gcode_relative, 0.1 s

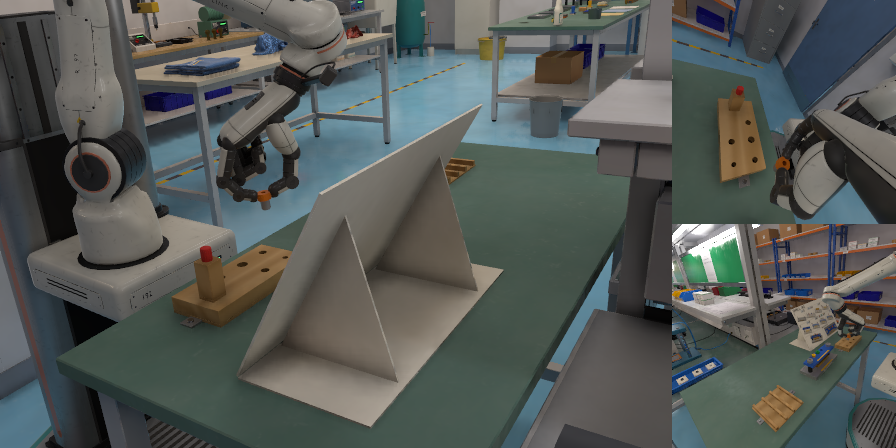R 361 92 106, 4 3 -100, -64 -77 -5, 7, tips 24 46 154, 26 85 157, 9 63 90, -15 60 80, -31 60 72. Base. Camera 1080 -646 465, -57 73 -37, 81 59 -7

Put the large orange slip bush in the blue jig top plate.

G91 G1 X3.6 Y22.9 Z5.6 A0.7 B-0.6 C0.0 S0.0
